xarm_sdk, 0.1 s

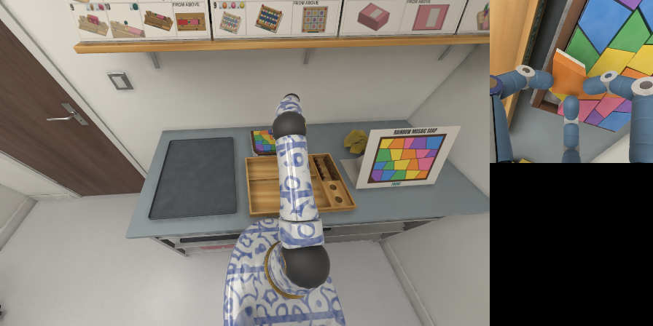R 657 -99 82, 0 0 -100, 100 -6 0, 25, tips 0 -30 134, 17 13 133, -9 5 127. Base. Camera 15 147 743, 61 -4 -79, -6 -100 0
arm.set_servo_cartesian([656.5, -99.1, 81.8, -180.0, 0.1, 86.5])
arm.set_gripper_position(150)
arm.move_thumb(0.0, -30.1, 133.8)
arm.move_index(17.4, 12.9, 132.8)
arm.move_middle(-8.8, 4.9, 127.3)
base.move(0.0, 0.0, 0.0)

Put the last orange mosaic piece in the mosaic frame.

arm.set_servo_cartesian([659.2, -153.5, 78.6, -180.0, 0.6, 73.5])
arm.set_gripper_position(58)
arm.move_thumb(0.0, -21.1, 129.4)
arm.move_index(11.5, 0.2, 126.7)
arm.move_middle(-8.6, 4.9, 127.3)
